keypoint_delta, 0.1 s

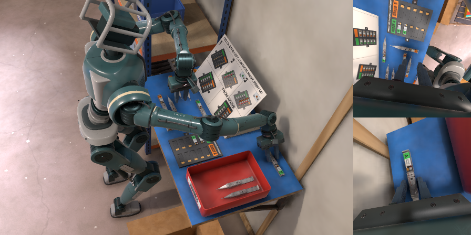R 515 1356 853, 28 87 -41, -92 13 -36, 30. L 84 1136 994, 0 100 0, -94 0 -34, 27. Base. Camera 1378, 5 79 62, 100 -6 0

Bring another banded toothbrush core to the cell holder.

R500500500 B500500500
